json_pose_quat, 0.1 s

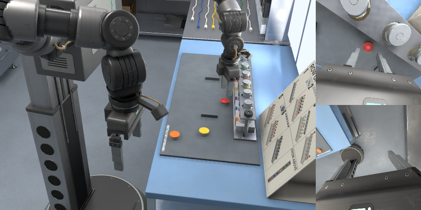R 394 -487 319, 0 0 -100, 0 -100 0, 110. L 546 201 79, 0 0 -100, 47 -88 0, 49. Base. Camera 651 -1112 915, -23 78 -58, 96 28 0
{"right": {"position": [0.394, -0.487, 0.319], "rotation": [0.000, 1.000, 0.000, 0.000], "gripper": 0.110}, "left": {"position": [0.546, 0.201, 0.079], "rotation": [0.001, -0.970, -0.244, 0.001], "gripper": 0.049}, "base": [0.000, 0.000, 0.000]}

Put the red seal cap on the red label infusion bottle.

{"left": {"position": [0.546, 0.201, 0.057], "rotation": [0.000, -0.970, -0.242, -0.001]}}
